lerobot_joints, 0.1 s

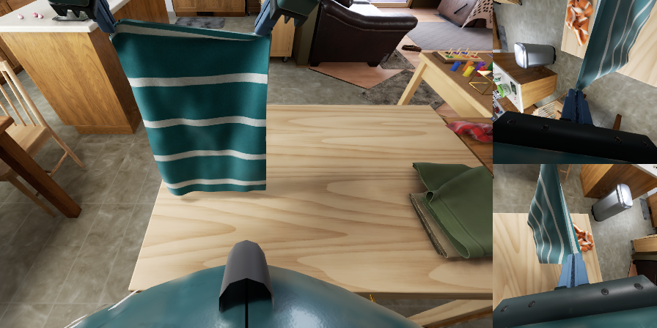R joints 119 29 -96 94 -86 64 -27, 545 -27 1284, 52 34 -78, 84 0 55, 3. L joints 105 44 -75 98 72 -101 -39, 547 233 1288, 54 14 -83, -84 1 -55, 3. Torso joints 495. Base. Head 0 48. Camera 108 0 1421, 67 0 -74, 0 -100 0
{"right_j1.pos": 118.7, "right_j2.pos": 28.8, "right_j3.pos": -95.5, "right_j4.pos": 93.8, "right_j5.pos": -85.6, "right_j6.pos": 64.4, "right_j7.pos": -26.8, "right_grip.pos": 2, "left_j1.pos": 105.0, "left_j2.pos": 43.6, "left_j3.pos": -74.7, "left_j4.pos": 98.3, "left_j5.pos": 72.2, "left_j6.pos": -100.8, "left_j7.pos": -38.6, "left_grip.pos": 3, "t1.pos": 494.8, "forward.pos": 0.0, "left.pos": 0.0, "turn_left.pos": 0.0, "pan.pos": 0.0, "tilt.pos": 48.0}

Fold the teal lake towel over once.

{"right_j1.pos": 116.6, "right_j2.pos": 27.8, "right_j3.pos": -96.5, "right_j4.pos": 91.2, "right_j5.pos": -88.9, "right_j6.pos": 61.6, "right_j7.pos": -28.5, "right_grip.pos": 0, "left_j1.pos": 103.4, "left_j2.pos": 42.8, "left_j3.pos": -75.2, "left_j4.pos": 95.6, "left_j5.pos": 68.7, "left_j6.pos": -96.8, "left_j7.pos": -40.2, "left_grip.pos": 5, "t1.pos": 494.8, "forward.pos": 0.0, "left.pos": 0.0, "turn_left.pos": 0.0, "pan.pos": 0.1, "tilt.pos": 47.9}
